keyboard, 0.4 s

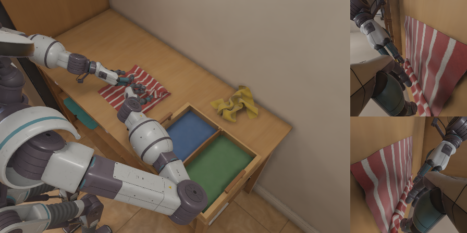R -155 1065 914, 61 51 61, -71 0 70, 40, tips 21 28 153, 30 88 154, 6 89 154. L -266 1063 1035, 61 51 61, -71 0 70, 41, tips 21 -27 153, 30 -88 155, 6 -89 154. Base. Camera 1114, -1 81 59, 100 1 0

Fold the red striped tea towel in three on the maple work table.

R> a16 r3 s20 k4 j4 x1 L> a20 r3 s16 k4 j4
